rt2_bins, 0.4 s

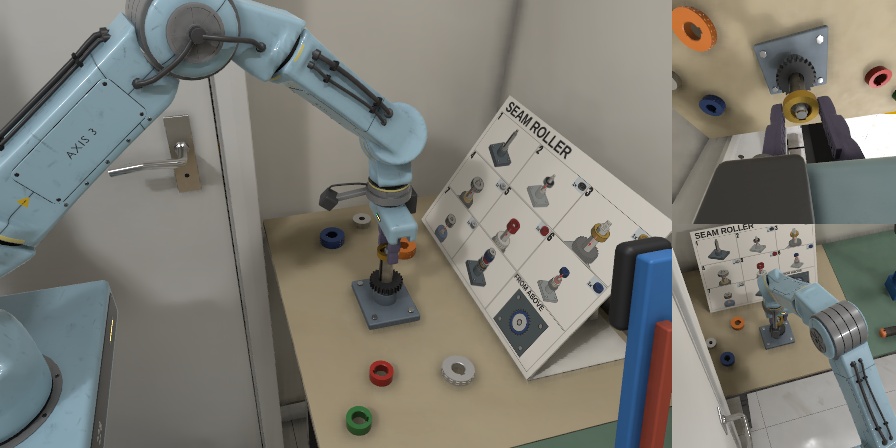R 629 141 124, 0 0 -100, 0 -100 0, 34. Base. Camera 384 -504 668, 20 78 -60, 97 -24 0

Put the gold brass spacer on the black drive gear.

0 128 128 125 128 128 128 255 128 128 128
